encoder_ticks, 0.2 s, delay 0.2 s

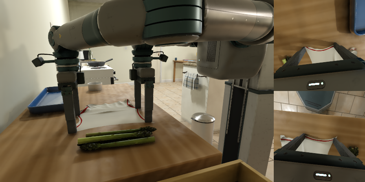R joints 94 -7 -100 95 -87 79 -86, 461 178 13, 1 0 -100, -14 99 0, 127. L joints 88 33 -93 81 89 -86 -123, 697 219 13, 0 0 -100, 15 -99 0, 128. Torso joints 672. Base. Camera 539 742 235, -10 -96 -24, -99 11 -2
3122,1967,911,3130,1057,2949,1065,127,3054,2425,994,2973,3065,1065,647,128,672,0,0,2048

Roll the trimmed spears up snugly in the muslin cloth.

3142,1974,931,3141,1081,2966,1059,119,3073,2422,1000,2979,3069,1041,651,119,672,0,0,2048
